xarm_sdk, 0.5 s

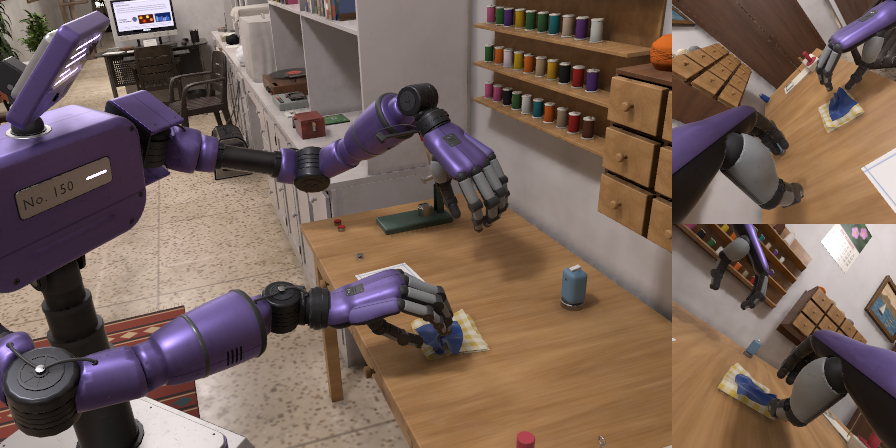R 983 226 71, 57 39 -72, 60 41 69, 50, tips 26 44 218, 37 120 219, 7 120 219, -22 121 213, -48 124 191. L 962 568 196, 19 11 -98, -81 59 -9, 85, tips 26 -26 218, 37 -137 219, 7 -137 219, -22 -138 213, -48 -142 191. Camera 1422 -812 860, -48 77 -42, 86 50 -9
right.set_servo_cartesian([983.1, 225.9, 71.4, 136.4, 0.1, 124.1])
right.set_gripper_position(255)
right.move_thumb(26.3, 43.6, 218.0)
right.move_index(36.6, 120.2, 219.4)
right.move_middle(6.8, 120.5, 219.0)
right.move_ring(-21.9, 121.0, 212.9)
right.move_little(-48.1, 124.0, 190.9)
left.set_servo_cartesian([961.9, 568.0, 196.1, -174.5, 11.6, -124.9])
left.set_gripper_position(431)
left.move_thumb(26.4, -25.9, 217.9)
left.move_index(36.6, -137.3, 219.1)
left.move_middle(6.7, -137.3, 219.2)
left.move_ring(-22.0, -138.2, 212.6)
left.move_little(-48.2, -142.0, 191.5)

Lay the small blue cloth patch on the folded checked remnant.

right.set_servo_cartesian([965.9, 140.7, 99.1, 143.0, 0.1, 124.6])
right.set_gripper_position(258)
right.move_thumb(26.5, 43.7, 218.0)
right.move_ring(-22.0, 121.2, 212.9)
right.move_little(-48.1, 124.2, 191.0)
left.set_servo_cartesian([961.9, 567.6, 196.6, -174.5, 11.6, -124.9])
left.move_thumb(26.1, -25.8, 217.1)
left.move_ring(-21.6, -138.1, 212.5)
left.move_little(-48.3, -142.2, 191.4)
